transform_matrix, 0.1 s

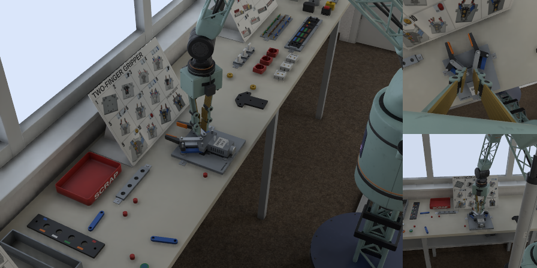R 669 250 897, 0 0 -100, -47 -88 0, 21. Base. Camera -1 1554 2105, 35 -68 -65, -89 -46 0
matrix: 0.882 -0.471 0.004 0.669 -0.472 -0.882 0.004 0.250 0.002 -0.005 -1.000 0.897; gripper: 0.021
base: 0.000 0.000 0.000

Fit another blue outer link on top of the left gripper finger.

matrix: 0.923 -0.385 0.003 0.656 -0.385 -0.923 0.004 0.303 0.002 -0.005 -1.000 0.893; gripper: 0.034
